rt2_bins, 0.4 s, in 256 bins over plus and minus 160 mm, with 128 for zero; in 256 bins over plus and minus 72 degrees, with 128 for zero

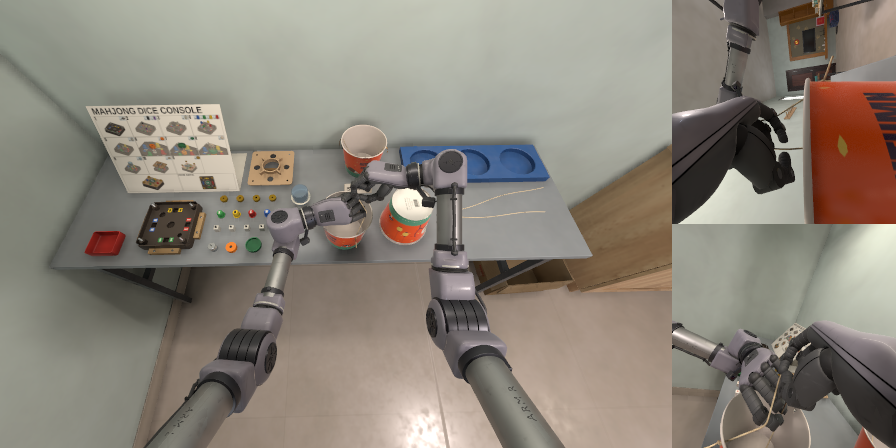R 593 -54 1044, -15 58 -80, 34 79 51, 0, tips 13 43 109, 21 49 110, 5 45 62, -12 43 56, -28 40 50. L 625 -58 972, 74 -59 -32, 44 78 -44, 4, tips 15 -33 108, 22 -61 110, 5 -43 74, -11 -40 66, -27 -38 59. Base. Head 0 62. Camera 224 0 1596, 47 0 -88, 0 -100 0

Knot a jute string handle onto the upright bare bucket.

0 128 128 128 128 128 128 255 128 128 128 128 128 128 128 128 128 128 128 128 128 128 128 129 127 127 128 128 128 245 128 128 128 128 128 128 128 128 128 128 128 128 128 128 128 128 128 128 128 128
